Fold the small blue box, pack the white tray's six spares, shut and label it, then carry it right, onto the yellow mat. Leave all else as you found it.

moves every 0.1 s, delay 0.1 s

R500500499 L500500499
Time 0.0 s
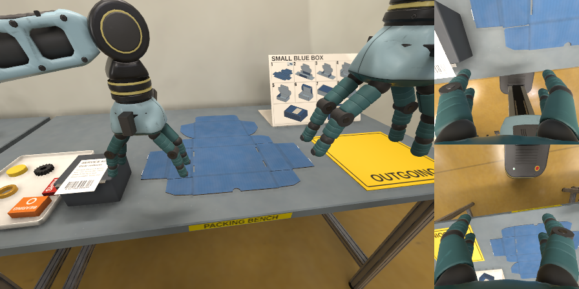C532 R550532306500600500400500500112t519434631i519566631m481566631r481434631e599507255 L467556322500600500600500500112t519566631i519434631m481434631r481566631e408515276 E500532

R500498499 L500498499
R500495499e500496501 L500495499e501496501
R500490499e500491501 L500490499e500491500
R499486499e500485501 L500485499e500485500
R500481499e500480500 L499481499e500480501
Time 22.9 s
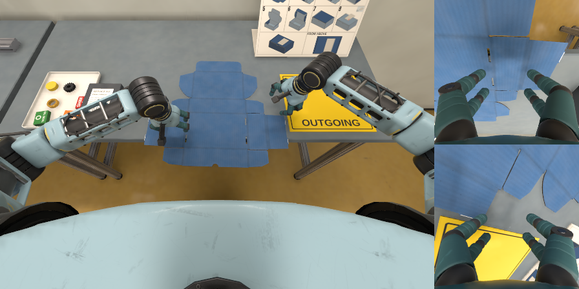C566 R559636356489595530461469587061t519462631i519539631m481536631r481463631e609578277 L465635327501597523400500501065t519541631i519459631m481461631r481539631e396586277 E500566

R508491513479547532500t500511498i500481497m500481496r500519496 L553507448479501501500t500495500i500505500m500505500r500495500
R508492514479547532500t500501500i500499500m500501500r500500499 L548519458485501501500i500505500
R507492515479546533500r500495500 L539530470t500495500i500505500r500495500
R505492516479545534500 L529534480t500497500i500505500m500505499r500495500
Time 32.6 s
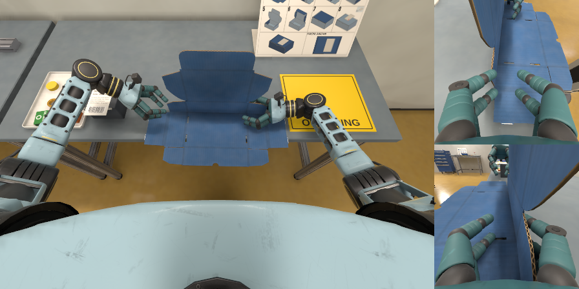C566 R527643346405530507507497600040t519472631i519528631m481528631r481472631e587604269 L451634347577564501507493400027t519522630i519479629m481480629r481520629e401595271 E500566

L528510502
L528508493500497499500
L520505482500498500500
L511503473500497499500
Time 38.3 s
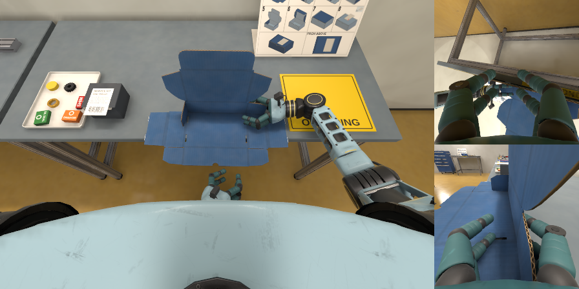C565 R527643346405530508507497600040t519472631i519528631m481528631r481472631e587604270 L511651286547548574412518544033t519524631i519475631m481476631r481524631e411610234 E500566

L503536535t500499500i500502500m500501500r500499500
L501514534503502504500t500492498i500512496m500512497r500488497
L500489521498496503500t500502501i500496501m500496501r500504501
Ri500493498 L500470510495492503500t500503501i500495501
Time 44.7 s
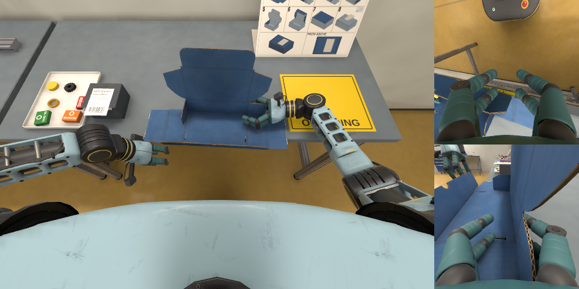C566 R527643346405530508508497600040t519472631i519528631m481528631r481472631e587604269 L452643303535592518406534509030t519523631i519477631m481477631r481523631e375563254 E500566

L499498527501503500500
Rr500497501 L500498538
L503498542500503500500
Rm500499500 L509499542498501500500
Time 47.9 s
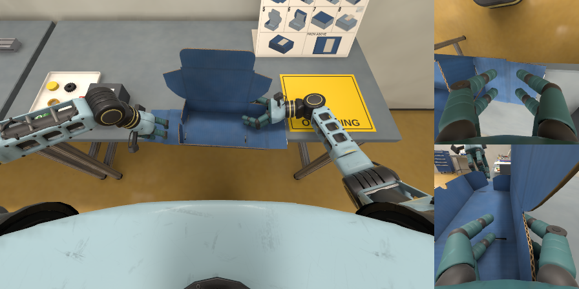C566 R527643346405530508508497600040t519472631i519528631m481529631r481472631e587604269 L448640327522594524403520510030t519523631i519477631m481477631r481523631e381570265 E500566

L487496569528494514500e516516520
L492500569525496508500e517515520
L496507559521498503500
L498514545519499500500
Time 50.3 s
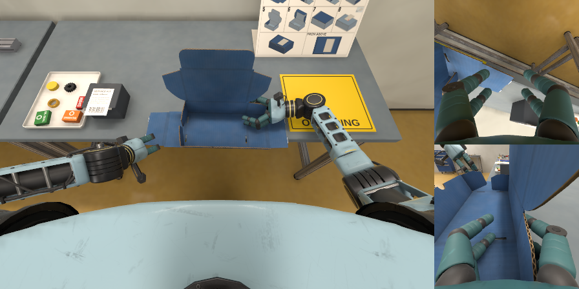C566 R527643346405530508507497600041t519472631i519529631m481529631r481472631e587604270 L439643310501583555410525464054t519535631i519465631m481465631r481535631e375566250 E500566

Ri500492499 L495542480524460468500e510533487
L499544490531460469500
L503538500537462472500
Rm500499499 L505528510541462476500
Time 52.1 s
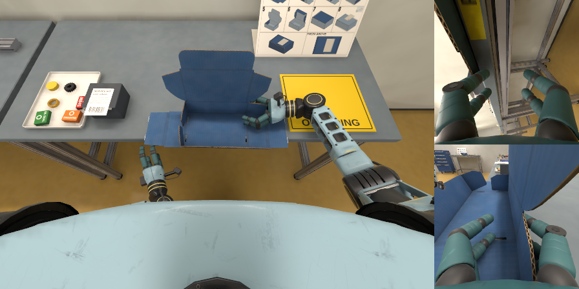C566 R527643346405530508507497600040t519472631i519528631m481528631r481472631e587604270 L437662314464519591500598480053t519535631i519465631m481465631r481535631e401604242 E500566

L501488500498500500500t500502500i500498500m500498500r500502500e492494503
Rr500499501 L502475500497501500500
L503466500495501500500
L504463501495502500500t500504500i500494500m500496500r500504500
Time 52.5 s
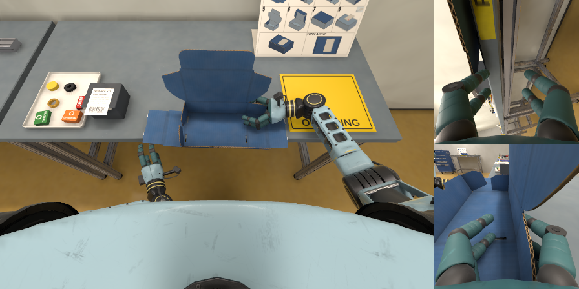C566 R527643346405530508507497600040t519472631i519528631m481528631r481472631e587604270 L437657314465521591500597477055t519536631i519465631m481464631r481536631e399602243 E500566

L507462500493501499500i500493500
L511463500492501498500i500492500
Rm500499501 L517465499491500497500i500493500
Ri500493499 L521468498490500496500i500493500
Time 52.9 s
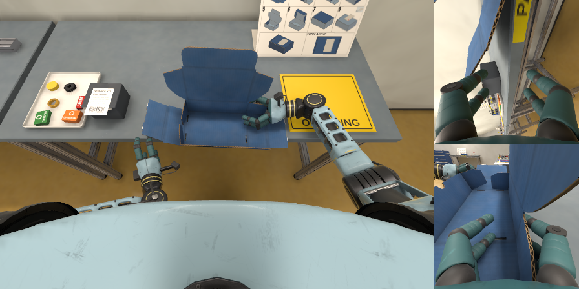C565 R527643346405530508507497600040t519472631i519528631m481528631r481472631e587604270 L440645314467530589501595469062t519540631i519461631m481461631r481539631e393597243 E500566

L524470497489501495500
L526472497488502493500e502502506
L528474497488503491500e504503508
Ri500492499m500498499 L530477498488504489500
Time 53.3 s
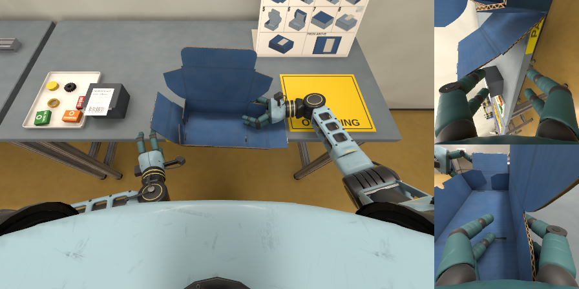C565 R527643346405530508508497600041t519472631i519529631m481528632r481472631e587604270 L447635312470543585507590456065t519540631i519458631m481461631r481540631e392597243 E500566

L533484498490504488500
L535491499493504486500i500498500
Rm500499499 L535497499496504484500
L532500500500505484500i500499500
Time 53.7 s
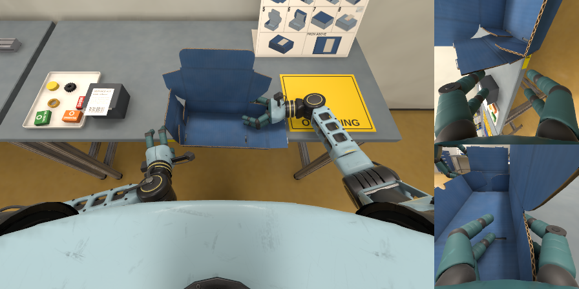C565 R527643346405530508507497600040t519472631i519528631m481528631r481472631e587604270 L458631311481556581517583447066t519540631i519457631m481460631r481540631e395599245 E500566

L522501504508509488500i500500499
L512501507515513493500i500501500
L504501511521516496500i500502500
L502501512522518498500
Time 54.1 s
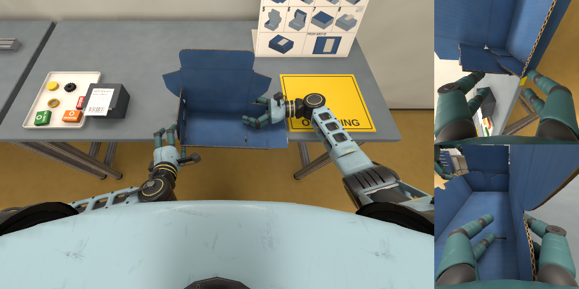C566 R527643346405530508507497600040t519472631i519528631m481528631r481472631e587604270 L466630313497549587523585453066t519540631i519458631m481460631r481540631e395599244 E500566

L502502511517522501500i500502500
L503503509511524506500
L504504507506526509500
Rr500499500 L505505507503527511500
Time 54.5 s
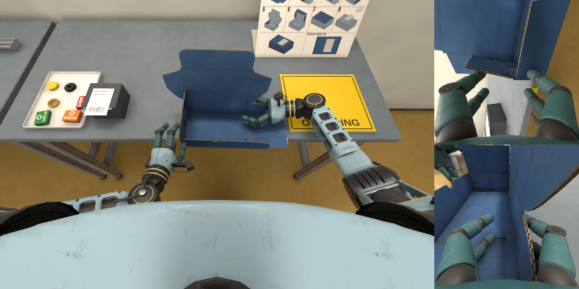C565 R527643346405530508507497600040t519472631i519528631m481528631r481472631e587604270 L467631316519532593511593466065t519540631i519459631m481460631r481540631e388591245 E500566

L506505507500527512500i500502500
L506505507497526513500
Rm500499500 L507505507494525513500i500504500
Ri500492498r500500501 L507504507491524513500
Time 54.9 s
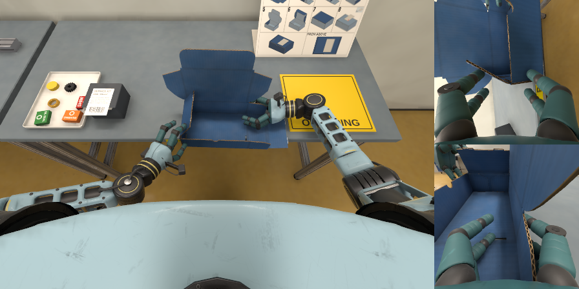C565 R527643346405530508508497600040t519472631i519528631m481528631r481472631e587604270 L469632318542537583488593465067t519540631i519457631m481460631r481540631e382582248 E500566

L508503507489524514500i500505500
L508503507488523514500i500506500
L509502507487523514500
L510501507488523513500
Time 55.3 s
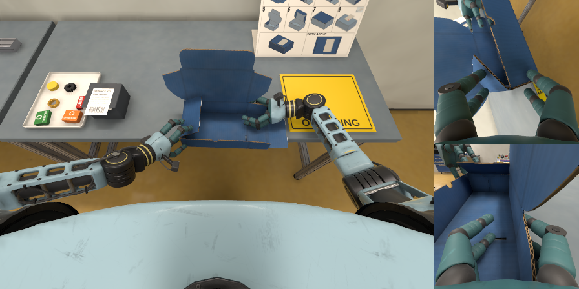C565 R527643346405530508508497600040t519472631i519528631m481528631r481472631e587604269 L472634320555553565463585461064t519540631i519460631m481460631r481540631e379574254 E500566

L509500505489520511500i500503501
L507500504492516509500i500502501e504482529
Rm500499501 L505501502494510506500i500501501e503488520
hold
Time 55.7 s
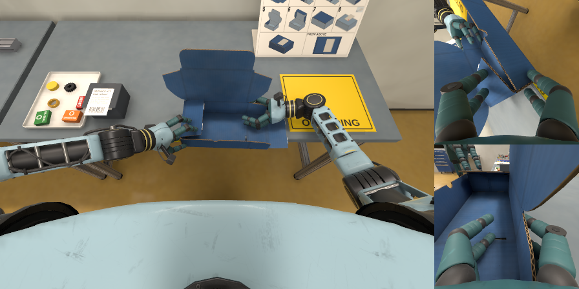C566 R527643346405530508508497600040t519472631i519528631m481528631r481472631e587604269 L474634321560566546446575462062t519541631i519462631m481460631r481540631e379568263 E500566

Li500499500
Ri500493499m500499500 L502501500
Lt500498500i500499500
Rr500501501 Li500499500
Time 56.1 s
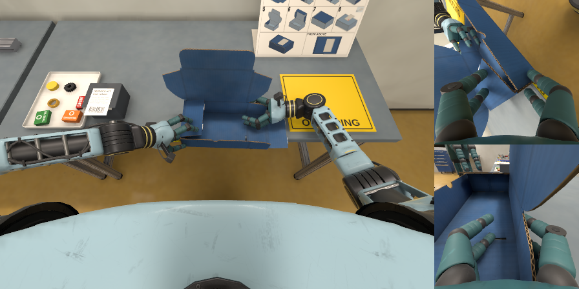C566 R527643346405530508508497600040t519472631i519528631m481528632r481472631e587604269 L474634321560568543443573462063t519541631i519461631m481460631r481540631e380566266 E500566

Rm500499499 L501500500499505504500
L500498498497513509500i500499500
L499496497496520514500
L498495495494525517500
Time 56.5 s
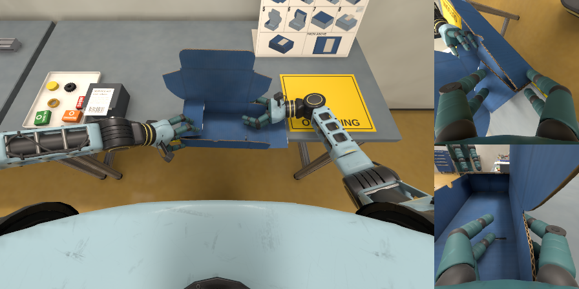C566 R527643346405530508507497600040t519472631i519528631m481528631r481472631e587604269 L474634320559572537436569466064t519539631i519459631m481460631r481540631e380565267 E500566

L498495494494527518500
L498495493493527518500t500501500
L499495493493528518500
L499495493493527519500i500503501
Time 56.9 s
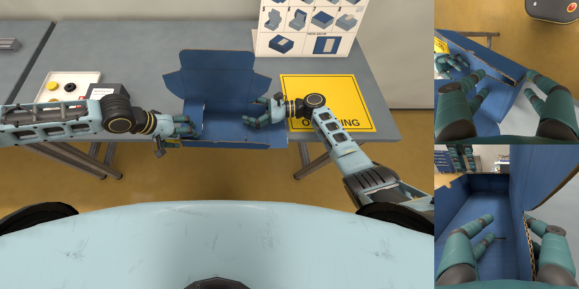C566 R527643346405530508507497600040t519472631i519528631m481528631r481472631e587604269 L473633318551585515417553484065t519540631i519458631m481460631r481540631e382559275 E500566

L501498494496522519500t500495500i500505500m500505500r500495500
L506503494502514518500t500495500i500505500
Ri500494498 L508508498507506516500t500495500i500505500r500495500
L507511503510501515500t500495500i500505500m500505500r500495500e521500523
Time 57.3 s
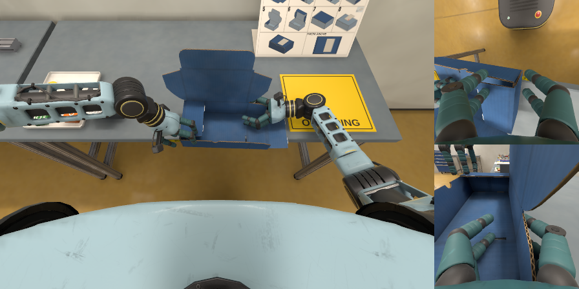C566 R527643346405530508507497600040t519472631i519528631m481528631r481472631e587604269 L473633316534594503406534504056t519536631i519463631m481462631r481536631e388557284 E500566

L505513507510500513500t500495500i500505500m500505500r500495500e520500521
Rr500501501 L503515508509501512500t500495500i500505500m500505500r500495500
Rm500499500 L500517507507503512500t500495500i500505500m500510500r500495500
Ri500493499 L496518505506505514500t500495500i500505500m500500501r500495500
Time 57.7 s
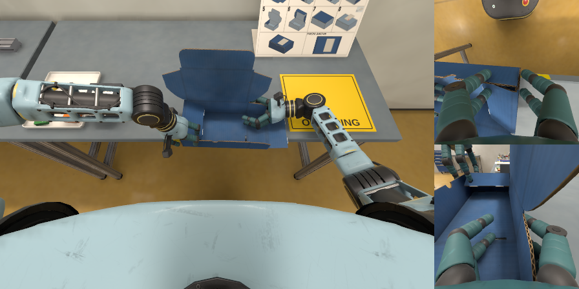C565 R527643346405530508507497600040t519472631i519528631m481528631r481472631e587604270 L474637318520597513402519508045t519530631i519468631m481466631r481531631e394557291 E500566

L496519502504507514500t500495500i500505500m500498500r500495500
L499519501503507513500i500506500r500501500
L501516500501505510500t500494500i500506500
L502510500t500495500i500506500
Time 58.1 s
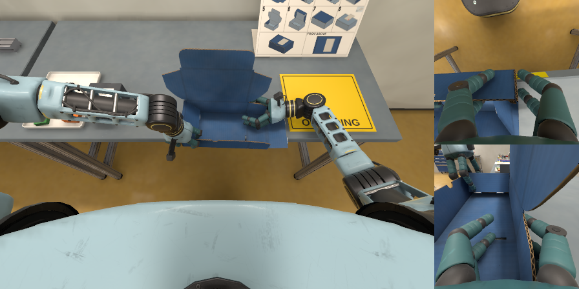C566 R527643346405530508507497600040t519472631i519528631m481528631r481472631e587604269 L473643319507598517401504516034t519524631i519474631m481465631r481528631e400558296 E500566

L501505500t500494500i500506500r500501500
Rr500501500 Lt500499500i500506500
Li500506500
Li500506500
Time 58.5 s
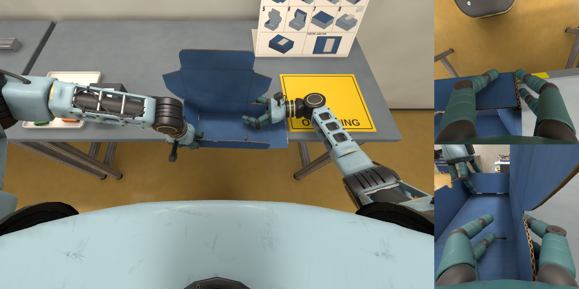C566 R527643346405530508507497600040t519472631i519528631m481528631r481472631e587604269 L473645319503598517401500517024t519521632i519480632m481465631r481529631e403559298 E500566

Li500506500
Li500507500
Li500507499
Li500507499
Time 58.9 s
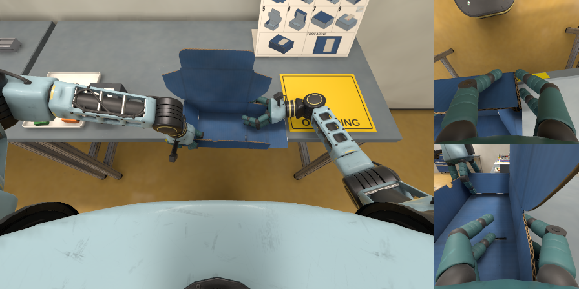C566 R527643346405530508507497600040t519472631i519528631m481528631r481472631e587604269 L473645319503598517401500517019t519521632i519486632m481465631r481529631e403559298 E500566

Li500507499
Li500507499
Li500507499
Lt500486495i500518490m500520496r500480494
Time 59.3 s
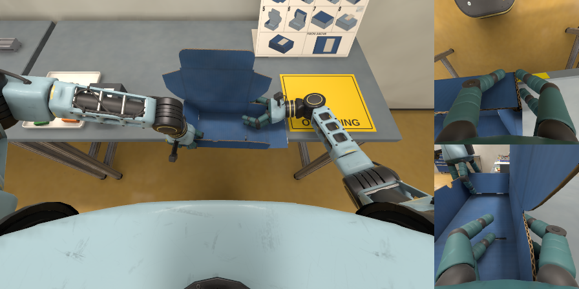C566 R527643346405530508507497600040t519472631i519528631m481528631r481472631e587604269 L473645318503598517401500517015t519521632i519491632m481465631r481529631e403559298 E500566

Lt500474488i500533477m500540487r500462484
Lt500467481i500538465m500550475r500453472
Lt499475485i500531471m500537479
Lt499473484i500533470m500531481r500456472
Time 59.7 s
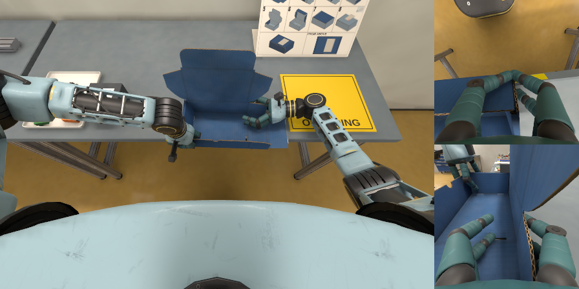C566 R528643346405530508507497600040t519472631i519528631m481528631r481472631e588604269 L473645318503599517401500516000t519512628i519503626m481488626r481521629e403559297 E500566

Lm500527482
Lm500521486
Lm500516489r500460473
hold
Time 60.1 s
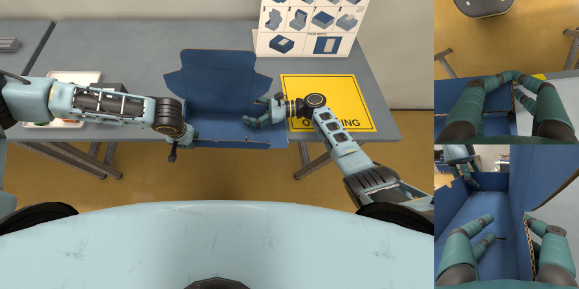C566 R528643346405530508507497600040t519472631i519528631m481528631r481472631e588604269 L473645318502599517401500516000t519511628i519502626m481498622r481518629e403559297 E500566

hold
Rr500502501 L505501500
L504504500
L503507500
L502509500
